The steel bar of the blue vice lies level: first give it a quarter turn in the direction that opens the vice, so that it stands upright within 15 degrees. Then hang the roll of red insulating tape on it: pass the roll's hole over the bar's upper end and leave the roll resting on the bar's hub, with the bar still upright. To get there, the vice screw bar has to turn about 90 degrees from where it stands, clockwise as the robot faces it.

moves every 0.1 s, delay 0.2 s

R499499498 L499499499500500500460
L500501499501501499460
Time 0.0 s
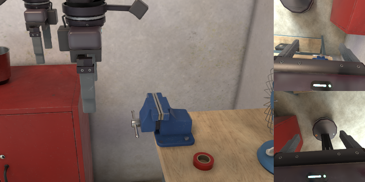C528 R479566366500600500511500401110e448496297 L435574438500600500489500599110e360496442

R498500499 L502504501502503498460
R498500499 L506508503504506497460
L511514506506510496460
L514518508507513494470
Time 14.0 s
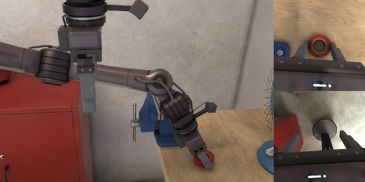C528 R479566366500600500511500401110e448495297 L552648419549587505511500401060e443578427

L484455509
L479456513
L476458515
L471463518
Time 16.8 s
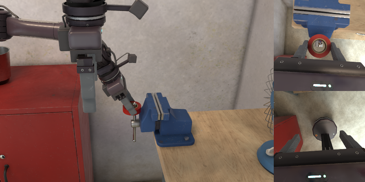C528 R479566367500600500511500401110e448496297 L497629455550587506511500401060e390560466

L498511499
L499509499
L499507499
L499503499
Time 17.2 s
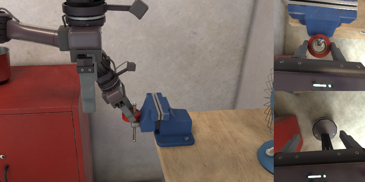C528 R479566366500600500511500401110e448496297 L497635455550587506511500401060e389562466

hold
hold
L499499499500500500530
hold
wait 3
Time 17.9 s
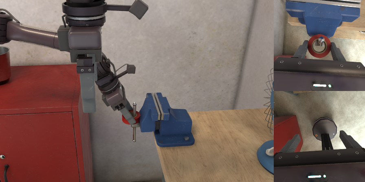C528 R479566366500600500511500401110e448496297 L496637455550586506511500401060e389562466

hold
L499499498
hold
L497496499
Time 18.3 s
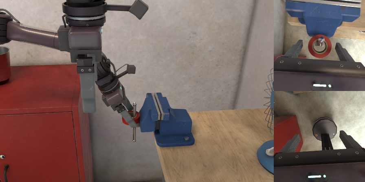C528 R479566366500600500511500401110e448496297 L497637455550587506511500401090e389562466

L492492499
L484483498
L475473496
L469468495
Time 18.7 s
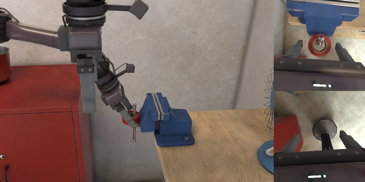C528 R479566366500600500511500401110e448496297 L495635455550587506511500401090e388561467

L467467496
L472471497
L481481497
L490490498
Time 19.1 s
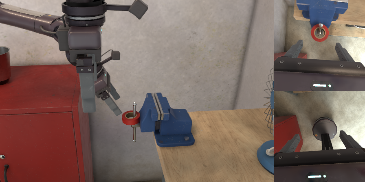C528 R479566366500600500511500401110e448496297 L483623454550586506511500401090e377545467

hold
L499499499
hold
hold
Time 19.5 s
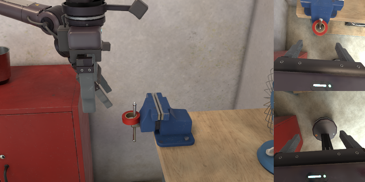C528 R479566366500600500511500401110e448496297 L478617453550586506511500401090e373538466

hold
hold
hold
hold
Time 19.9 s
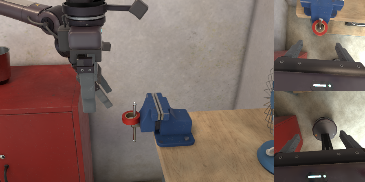C528 R479566366500600500511500401110e448496297 L478617453550586506511500401090e373538466

hold
hold
hold
hold
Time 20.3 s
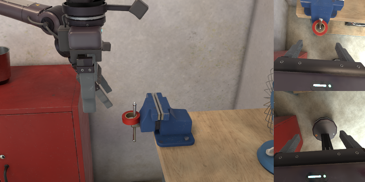C528 R479566366500600500511500401110e448496297 L478617453550587506511500401090e373538466

hold
hold
hold
hold
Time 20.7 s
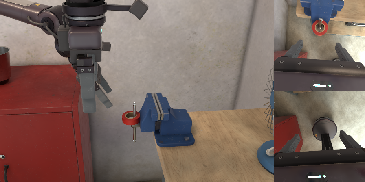C528 R479566366500600500511500401110e448496297 L478617453550586506511500401090e373538466

done
